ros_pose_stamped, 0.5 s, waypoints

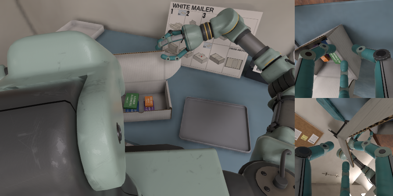R 576 -93 1112, 5 93 -36, -98 -2 -18, 51, tips 0 -32 147, 27 16 146, -29 22 146. L 464 138 948, 1 -38 -92, -2 92 -38, 38, tips 0 27 147, 23 -14 147, -24 -13 147. Base. Camera -13 -47 1511, 65 3 -76, -3 -100 -6
right_pose: {position: {x: 0.5765, y: -0.0929, z: 1.1122}, orientation: {x: -0.622, y: 0.540, z: 0.350, w: 0.446}}
right_gripper: {position: 0.0508}
right_thumb: {thumb_x: 0.0000, thumb_y: -0.0317, thumb_z: 0.1465}
right_index: {index_x: 0.0275, index_y: 0.0158, index_z: 0.1464}
right_middle: {middle_x: -0.0292, middle_y: 0.0225, middle_z: 0.1464}
left_pose: {position: {x: 0.4644, y: 0.1382, z: 0.9485}, orientation: {x: -0.013, y: 0.981, z: -0.196, w: 0.002}}
left_gripper: {position: 0.0381}
left_thumb: {thumb_x: 0.0000, thumb_y: 0.0271, thumb_z: 0.1467}
left_index: {index_x: 0.0234, index_y: -0.0139, index_z: 0.1467}
left_middle: {middle_x: -0.0237, middle_y: -0.0126, middle_z: 0.1468}
base: {forward: 0.0000, left: 0.0000, turn_left: 0.000}

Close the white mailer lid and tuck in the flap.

right_pose: {position: {x: 0.5806, y: -0.1465, z: 1.1144}, orientation: {x: -0.584, y: 0.577, z: 0.387, w: 0.420}}
right_gripper: {position: 0.0496}
right_thumb: {thumb_x: 0.0000, thumb_y: -0.0324, thumb_z: 0.1465}
right_index: {index_x: 0.0284, index_y: 0.0165, index_z: 0.1464}
right_middle: {middle_x: -0.0283, middle_y: 0.0166, middle_z: 0.1464}
left_pose: {position: {x: 0.4644, y: 0.1374, z: 0.9421}, orientation: {x: -0.014, y: 0.982, z: -0.189, w: 0.002}}
left_gripper: {position: 0.0405}
left_thumb: {thumb_x: 0.0000, thumb_y: 0.0272, thumb_z: 0.1467}
left_index: {index_x: 0.0264, index_y: -0.0110, index_z: 0.1477}
left_middle: {middle_x: -0.0267, middle_y: -0.0146, middle_z: 0.1478}
base: {forward: 0.0000, left: -0.0001, turn_left: 0.000}
